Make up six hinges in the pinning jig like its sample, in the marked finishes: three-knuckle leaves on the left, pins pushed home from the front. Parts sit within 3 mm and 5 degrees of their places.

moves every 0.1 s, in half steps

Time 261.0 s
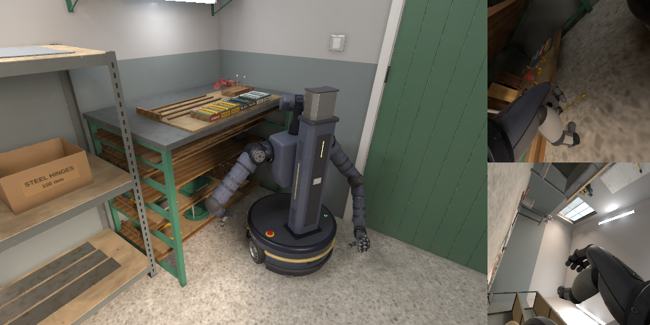C528 R656768524416492447551457425045t515517624i521577625m504577625r488578622l473580609e677713610 L475810626489599510471507404028t516483607i516423608m506457574r490459566l478461560e470711540

L572518555486502495500e581570526
L546526548489502498500
L501534535
L483526522498500499500
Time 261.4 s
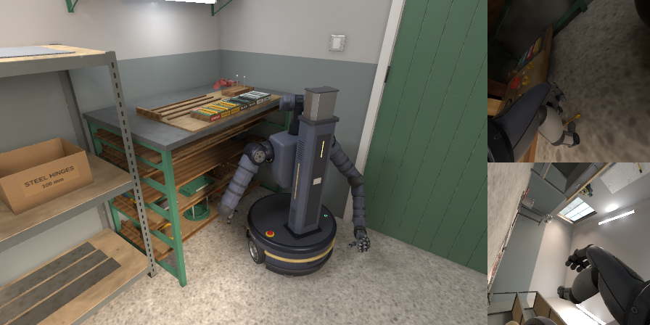C528 R656768524416492447551457425045t515517624i521577625m504577625r488578622l473580609e677713610 L484815636491600503470500405028t516483607i516423608m506457574r490459566l478461560e481721548

hold
L497500500
hold
Lt500499500i500502500
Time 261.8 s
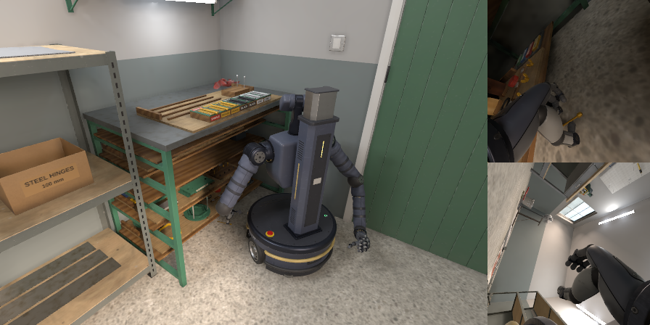C528 R656768524416492447551457425045t515517624i521577625m504577625r488578622l473580609e677713610 L483817637492600502470500405028t516483607i516423608m506457574r490459566l478461560e479721550

L492516501t501489500i501510500
L477538501t501488499i501512500
L477542501t500496499i500503499
L487530502t500505500i500499500
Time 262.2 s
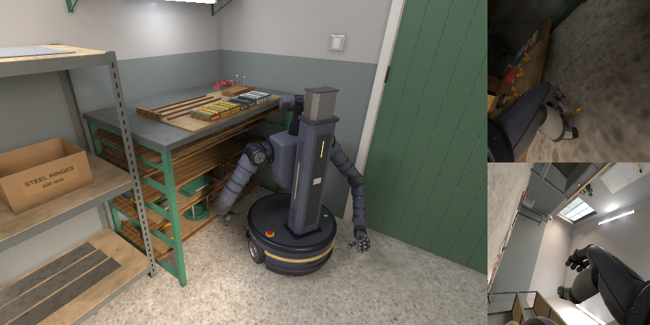C528 R656768524416492447551457425045t515517624i521577625m504577625r488578622l473580609e677713610 L479823637492600502470500405013t517473606i517433608m507457574r490459566l478461560e477721556

L497518500t501500500i500503500
L500512500t500498500i501506499r500500499
L500508500502500501500t500502500i500501500r500501500
Lt500496500i500501500
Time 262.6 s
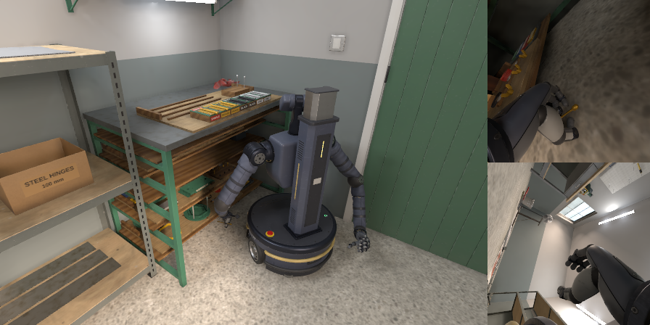C528 R656768524416492447551457425045t515517624i521577625m504577625r488578622l473580609e677713610 L479826637492600503470500405014t517474606i518435607m507457574r490460566l478461560e476722558

Lt501492498i501507498m500500499r500500499l501500499
Lt502484494i503514494m500500497r500500497l501500497
Lt502481491i504518490
Lt500504502i499494503m500500502r500500501l500500501
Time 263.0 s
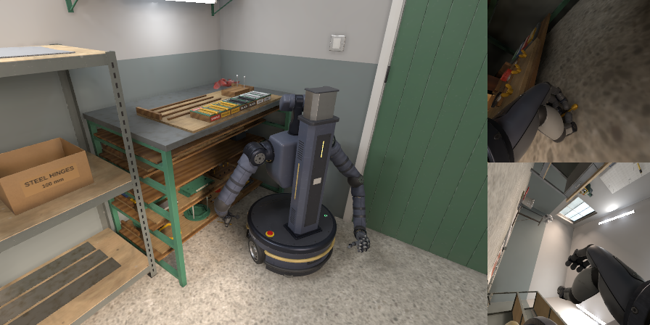C528 R656768524416492447551457425045t515517624i521577625m504577625r488578622l473580609e677713610 L479826637491600503470500405000t518463603i520446602m507457571r490460563l479461557e477722558

L502502501i498488506m500500502l500500502
Lt499510504i497484508
Li499493503m500499501
hold
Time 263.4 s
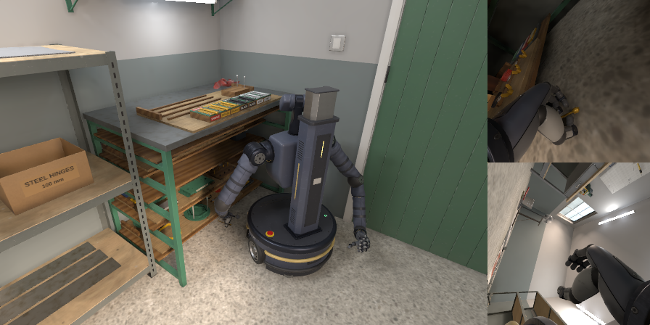C528 R656768524416492447551457425045t515517624i521577625m504577625r488578622l473580609e677713610 L479826637491600503470500405009t518470606i518436607m507457574r490460566l479461559e477722558

Lt500502501
Lt500500501i499498502
Lt500496501i500503502
Lt500496500i500504501
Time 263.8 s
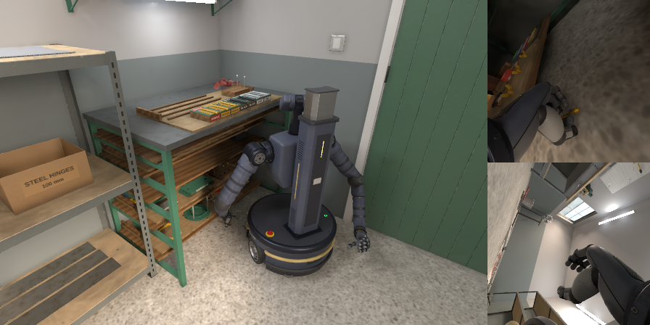C528 R656768524416492447551457425045t515517624i521577625m504577625r488578622l473580609e677713610 L479826638492600503470501405008t517470607i518437608m507456574r490460566l479461559e477722558

Lt500495500i500504501
Li500505500
Lt500498500
Lt500503500i501505500
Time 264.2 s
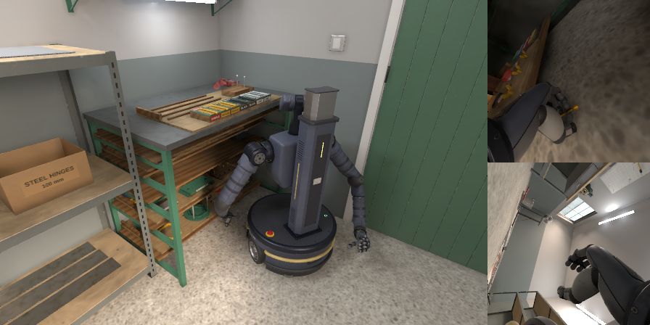C528 R656768524416492447551457425045t515517624i521577625m504577625r488578622l473580609e677713610 L479826638492600503470501405002t517465607i518441608m507456574r490460566l479461559e477722559

Li500505501
L500504494
Li500505500
L498506493i501505500
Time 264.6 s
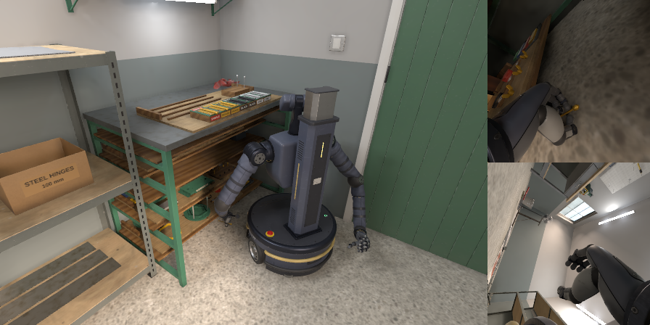C528 R656768524416492447551457425045t515517624i521577625m504577625r488578622l473580609e677713610 L479826638492600504470501404004t517469607i519445608m507456574r490460566l479461559e477722559

L500506494t500498499i500502499
Lt501495498i501503498m500500497r500499498l500500498
Li501503498r500500497
Lm500500497r500500497l501500497
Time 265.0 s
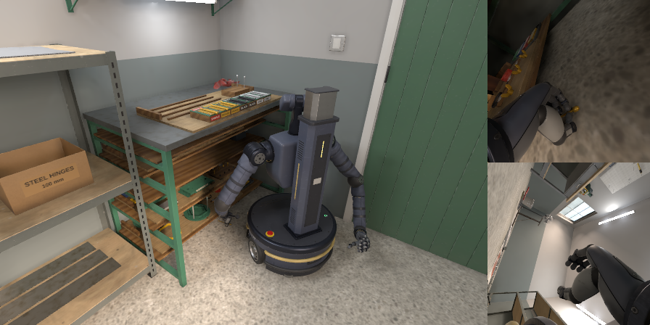C528 R656768524416492447551457425045t515517624i521577625m504577625r488578622l473580609e677713610 L479826638491600503470501404000t518465605i520448606m507456572r490460563l479461557e477722559

Lt500498500i500503500m500500497r500500497
L501500496t500495498i500505498m500500497r500500497l501499498
L500496497m500500497r500500497l500500498
L501490498t500498499i500502499m500500497r500500497l500500498
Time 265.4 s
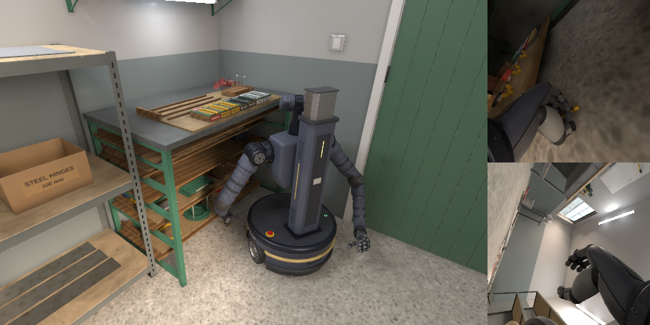C528 R656768524416492447551457425045t515517624i521577625m504577625r488578622l473580609e677713610 L479825637491600503470500405000t518463605i519449607m507456568r490460560l479460555e477722558

L503486500t500498500i501503499r500499499l500499498
L504484498m500500499l500499500
L504482498m500500501
L503488500
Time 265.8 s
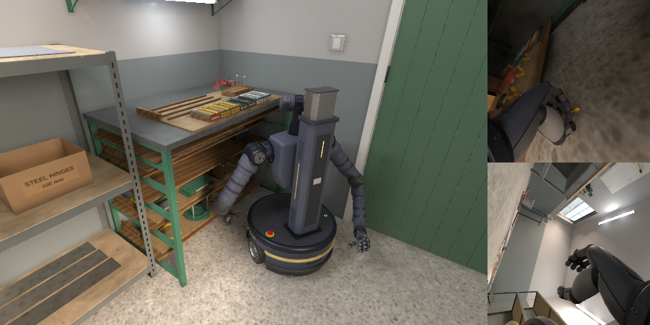C528 R656768524416492447551457425045t515517624i521577625m504577625r488578622l473580609e677713610 L480822637491600503470500405000t518464605i520449607m507456567r490459560l479459554e477721555

Lt500497499i500504498r500500501
hold
L501500498t500495498i500505497r499500500
Lt501494498m500500499r499499499
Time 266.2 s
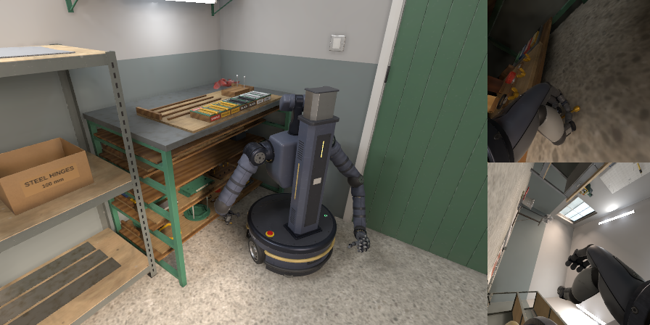C528 R656768524416492447551457425045t515517624i521577625m504577625r488578622l473580609e677713610 L480822637491600503470500405000t518463605i519449608m507456568r490459560l479459554e477721554

L511498491i502506496m500500498l500500499
L524494479498502499500t501493498i502507496r500499498
L518488458491506498500t500493497i501508495m500500498r500499498l500500498
L496480435484512497500t501492496i498508495m500500498r500499498
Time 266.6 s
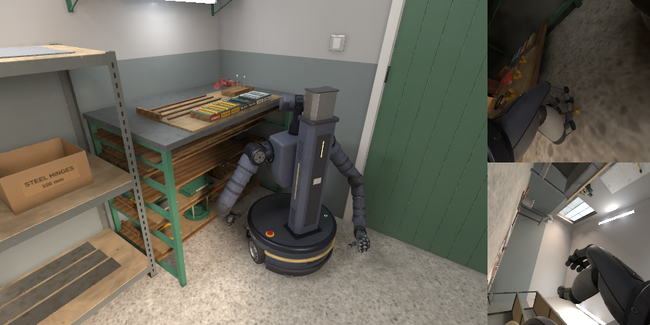C528 R656768524416492447551457425045t515517624i521577625m504577625r488578622l473580609e677713610 L483820630493600499467496406000t517463606i523450608m507456566r490458558l478459553e478720550

L477476414478520494500
L465476400474524493500t502491496i500509494m500499498r500499498l500499499
L463478393474524496500
L469482390476522500500
